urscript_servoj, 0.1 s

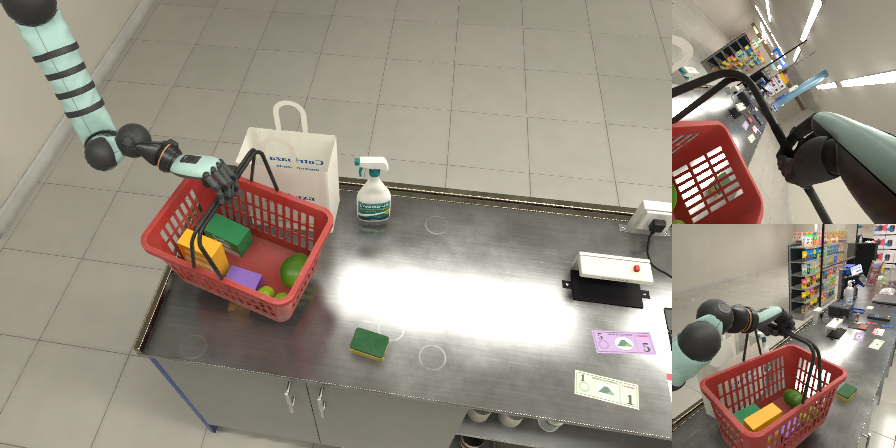R joints 11 17 119 -70 -50 25, 545 102 443, 58 7 -82, 58 67 46, 0, tips 19 56 118, 22 65 123, 5 50 125, -12 57 121, -31 60 110. Torso joints 588. Base. Camera 1327 -188 1402, -47 36 -81, 65 76 -4
servoj([0.1953, 0.2977, 2.0740, -1.2162, -0.8684, 0.4283])
rq_move(255)
set_thumb([0.019, 0.056, 0.118])
set_index([0.022, 0.065, 0.123])
set_middle([0.005, 0.050, 0.125])
set_ring([-0.012, 0.057, 0.121])
set_little([-0.031, 0.060, 0.110])
set_torso([0.588])
set_base([0.000, 0.000, 0.0000])

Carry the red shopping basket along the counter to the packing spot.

servoj([0.1754, 0.4275, 2.0665, -1.3697, -0.9051, 0.6270])
set_thumb([0.021, 0.077, 0.105])
set_index([0.022, 0.058, 0.122])
set_middle([0.005, 0.039, 0.119])
set_ring([-0.012, 0.054, 0.120])
set_little([-0.031, 0.061, 0.110])
set_base([0.000, 0.000, -0.0001])
